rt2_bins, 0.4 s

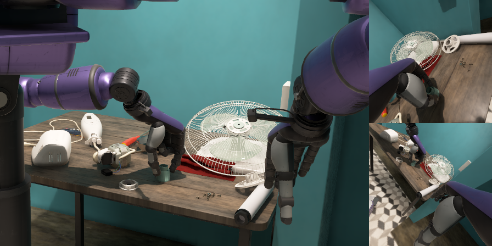R 657 -107 912, 0 0 -100, 42 91 0, 168, tips 26 -19 216, 37 182 218, 7 183 219, -22 184 213, -49 181 180. L 572 436 796, 0 0 -100, -97 -26 0, 19, tips 26 -50 218, 27 -116 220, 11 -76 130, -17 -70 116, -37 -68 104. Camera -41 -1032 1406, 40 87 -27, 91 -41 5

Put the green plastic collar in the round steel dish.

0 128 128 128 128 128 128 0 128 128 128 128 128 128 128 128 128 128 128 128 128 128 128 128 128 131 128 128 128 250 129 121 125 129 134 125 128 129 122 128 128 123 128 127 124
